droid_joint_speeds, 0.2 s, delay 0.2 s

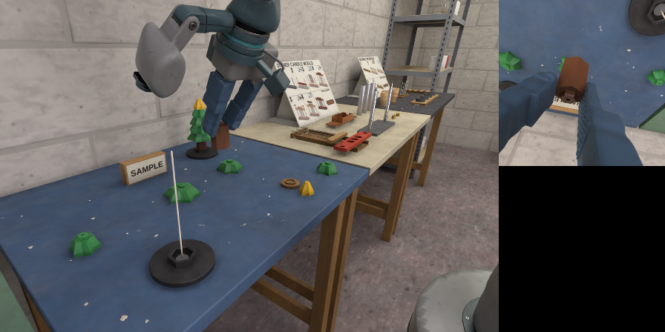R joints -30 -2 121 -21 35 39, 478 196 1003, 50 5 -86, -9 100 0, 27. Torso joints 30. Camera 66 435 1125, 73 -56 -38, -61 -79 1

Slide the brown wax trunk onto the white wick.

[-0.45, 0.01, -0.17, -0.10, 0.23, 0.27, 0.79, 0.000]
